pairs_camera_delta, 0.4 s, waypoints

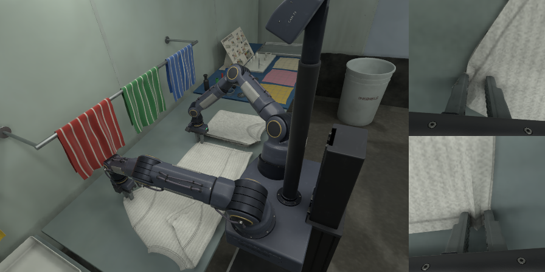R -25 29 1495, 11 78 62, -87 -22 44, 17. L -366 295 1217, 11 78 62, 87 22 -44, 20. Base. Camera 1772, -11 -78 -61

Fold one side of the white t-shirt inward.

R: position x=+1 y=+4 z=+2 rotation rx=+0.0 ry=-0.1 rz=+0.1 grip=-6 | L: position x=+1 y=+3 z=+2 rotation rx=+0.0 ry=+0.0 rz=+0.0 grip=-6 | base forward=+0 left=+0 turn_left=+0.0
